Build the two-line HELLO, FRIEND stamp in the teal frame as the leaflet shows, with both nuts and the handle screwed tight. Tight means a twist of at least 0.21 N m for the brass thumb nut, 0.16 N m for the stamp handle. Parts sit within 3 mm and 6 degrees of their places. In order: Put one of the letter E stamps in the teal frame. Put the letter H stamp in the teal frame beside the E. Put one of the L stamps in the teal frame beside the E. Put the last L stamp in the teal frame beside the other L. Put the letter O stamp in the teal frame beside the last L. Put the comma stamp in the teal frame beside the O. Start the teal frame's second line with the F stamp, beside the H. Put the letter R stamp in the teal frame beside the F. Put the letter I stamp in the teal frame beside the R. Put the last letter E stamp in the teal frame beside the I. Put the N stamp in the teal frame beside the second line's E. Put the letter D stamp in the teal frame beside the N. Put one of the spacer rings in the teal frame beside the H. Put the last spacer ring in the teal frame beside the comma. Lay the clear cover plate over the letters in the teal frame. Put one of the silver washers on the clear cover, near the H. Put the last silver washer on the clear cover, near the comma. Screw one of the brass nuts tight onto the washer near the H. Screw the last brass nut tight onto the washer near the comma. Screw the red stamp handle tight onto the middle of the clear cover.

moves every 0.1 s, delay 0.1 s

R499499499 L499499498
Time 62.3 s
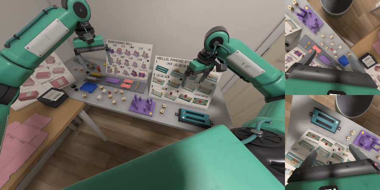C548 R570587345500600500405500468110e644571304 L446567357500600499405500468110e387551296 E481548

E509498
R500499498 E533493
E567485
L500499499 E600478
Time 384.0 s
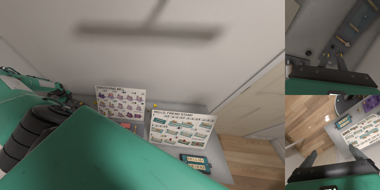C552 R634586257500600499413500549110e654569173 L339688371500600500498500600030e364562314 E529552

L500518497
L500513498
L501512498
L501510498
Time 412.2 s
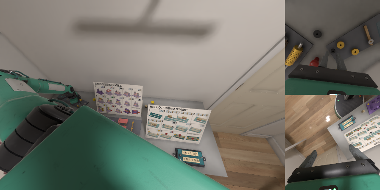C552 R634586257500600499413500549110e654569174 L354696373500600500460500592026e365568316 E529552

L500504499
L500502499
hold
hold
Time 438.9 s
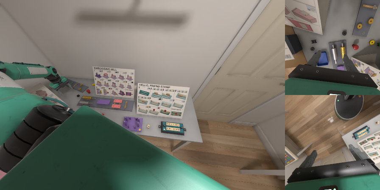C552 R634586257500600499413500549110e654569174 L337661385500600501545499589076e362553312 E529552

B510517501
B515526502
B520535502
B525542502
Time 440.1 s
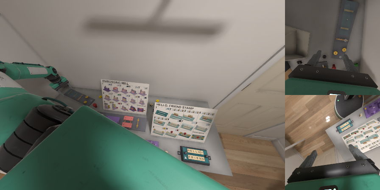C552 R634586257500600499413501549110e652569177 L337661385500600501545499589076e361553315 E529552

B528548503
B524541503
B519534502
B515526501
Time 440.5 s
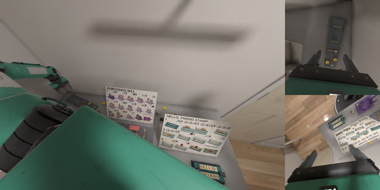C552 R634586256500600499413501549110e654569172 L337661384500600501545500589076e363552311 E529552

B510516501
B504507501
hold
hold
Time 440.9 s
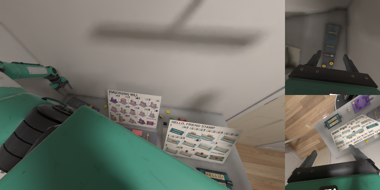C552 R635586256500600499413501549110e654569171 L338661384500600500545500589076e363552311 E529552

hold
hold
hold
hold
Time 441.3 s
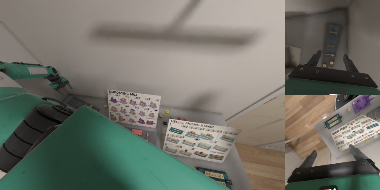C552 R634586257500600499413500549110e653570174 L337661385500600501545499589076e362553313 E529552

hold
hold
hold
hold
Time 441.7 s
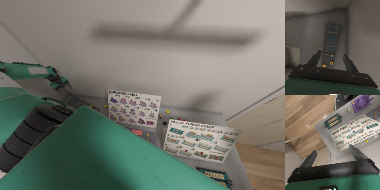C552 R634586256500600499413500549110e654569174 L337661385500600501545499589076e362553312 E529552

R500501499 L500501499
R500507499e500508501 L500506499e500508500
R500515498e500515501 L500514499e500516501
R500522498e500520499 L501521499e501523501
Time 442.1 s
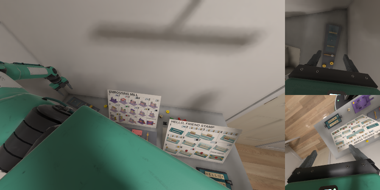C552 R634586257500600499413501549110e654570174 L337661385500600501545499589076e362553312 E529552

R501525498e500521499 L501525498e501525501
R501524499e500523500 L501523499e500524501
R500520498e500522502 L500519499e500521500
R500518498e500521502 L500517499e500519500
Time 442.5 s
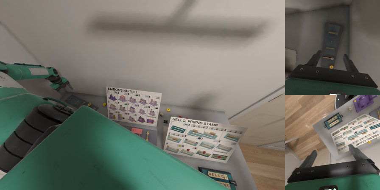C552 R634588257500600499413500549110e653569173 L337663385500600501545499589076e363554313 E529552

R501517498e500519501 L500515498e500518500
R501517498e500517501 L500515498e500517500
R500514498e501518503 L500513499e500516500
R500508499e502517506 L501508499e500512499
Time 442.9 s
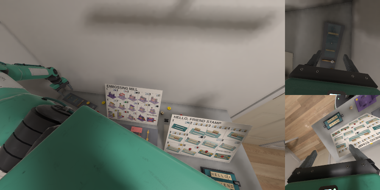C552 R634588257500600499413500549110e653570173 L337663385500600501545499589076e362554313 E529552

Re501510505
hold
hold
hold
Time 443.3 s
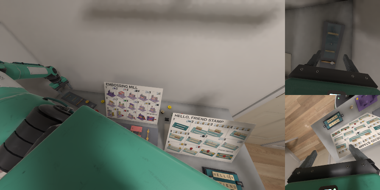C552 R634586257500600499413500549110e654570174 L337661385500600501545499589076e362553312 E529552

L499504498
L499509497
L499514495
L499515495
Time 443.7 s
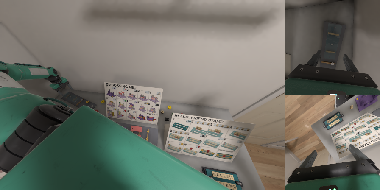C552 R634586257500600499413500549110e654570174 L337663384500600501545499589076e363554313 E529552

L499513495
L499511496
L500511497
L501512498
